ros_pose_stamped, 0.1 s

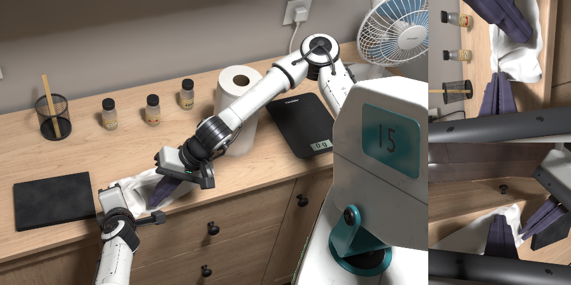R 509 -141 878, 40 26 -88, 74 46 48, 0. L 603 -128 868, 46 -70 -55, -51 30 -81, 2. Camera 176 516 1962, 19 -62 -76, -92 -39 9
right_pose: {position: {x: 0.5092, y: -0.1411, z: 0.8778}, orientation: {x: 0.468, y: 0.848, z: 0.220, w: 0.117}}
right_gripper: {position: 0.0000}
left_pose: {position: {x: 0.6031, y: -0.1278, z: 0.8679}, orientation: {x: -0.360, y: 0.803, z: -0.469, w: 0.074}}
left_gripper: {position: 0.0018}

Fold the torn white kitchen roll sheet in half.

right_pose: {position: {x: 0.5093, y: -0.1414, z: 0.8779}, orientation: {x: 0.467, y: 0.848, z: 0.221, w: 0.117}}
left_pose: {position: {x: 0.6029, y: -0.1278, z: 0.8683}, orientation: {x: -0.360, y: 0.802, z: -0.470, w: 0.074}}
left_gripper: {position: 0.0030}
